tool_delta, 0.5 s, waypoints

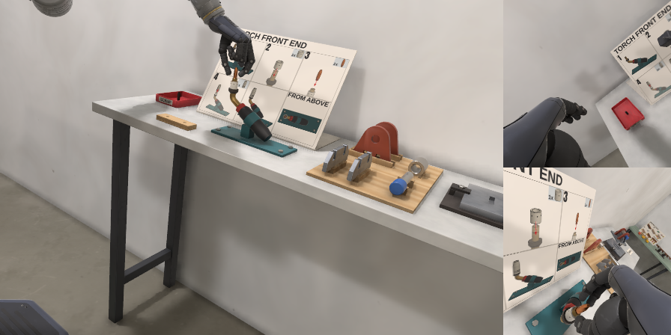R -20 159 1082, 9 100 -2, 98 -9 -17, 20, tips 15 30 124, 24 65 125, 6 64 125, -10 40 66, -21 39 59. L -353 -29 1238, 0 100 0, -58 0 -81, 96, tips 15 12 123, 21 -106 124, 4 -106 125, -13 -107 122, -28 -104 102. Base. Camera 1211, 5 36 93, 99 -15 0

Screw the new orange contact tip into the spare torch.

R499499500500506434501t500500500i500500500m500500500l499500500 L500500500 B500500500
